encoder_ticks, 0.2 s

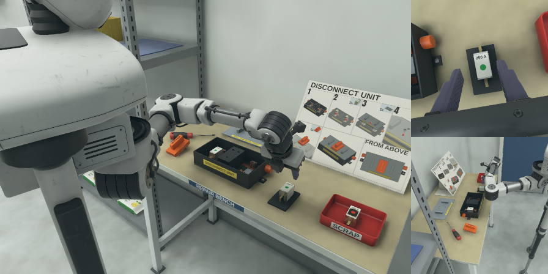R joints -52 88 83 129 -63 -97 89, 707 -46 112, 47 14 -87, 30 -96 1, 48. Torso joints 643. Base. Camera 100 -541 649, 47 74 -48, 83 -55 -3
1454,3050,2997,3518,1328,941,3064,48,643,0,0,2048

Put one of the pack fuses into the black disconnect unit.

1450,3030,3036,3502,1369,971,3081,48,643,0,0,2048
